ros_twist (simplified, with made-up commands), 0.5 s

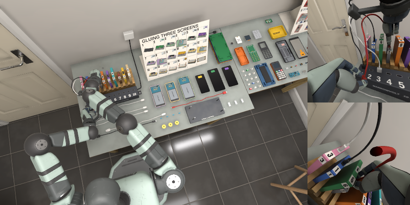R 682 22 145, 6 -11 -99, 100 -2 6, 0, tips 13 31 104, 14 47 105, 5 38 52, -8 36 47. L 526 90 105, 44 -43 -79, -70 -71 0, 5, tips 13 -26 104, 14 -50 106, 6 -38 53, -9 -36 47. Base. Camera 176 -142 1253, 25 -9 -96, -28 -96 2

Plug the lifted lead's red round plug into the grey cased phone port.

right_twist: {linear: {x: -0.001, y: -0.002, z: 0.000}, angular: {x: 0.00, y: 0.00, z: 0.00}}
right_gripper: {position: 0.000}
right_thumb: {thumb_x: -0.004, thumb_y: -0.008, thumb_z: 0.004}
right_index: {index_x: -0.001, index_y: 0.008, index_z: 0.005}
right_middle: {middle_x: 0.000, middle_y: 0.000, middle_z: 0.000}
right_ring: {ring_x: 0.000, ring_y: 0.000, ring_z: 0.000}
left_twist: {linear: {x: 0.000, y: 0.000, z: 0.000}, angular: {x: 0.00, y: 0.00, z: 0.00}}
left_gripper: {position: 0.000}
left_thumb: {thumb_x: 0.000, thumb_y: 0.000, thumb_z: 0.000}
left_index: {index_x: 0.000, index_y: 0.000, index_z: 0.000}
left_middle: {middle_x: 0.000, middle_y: 0.000, middle_z: 0.000}
left_ring: {ring_x: 0.000, ring_y: 0.000, ring_z: 0.000}
cmd_vel: {linear: {x: 0.000, y: 0.000}, angular: {z: 0.000}}
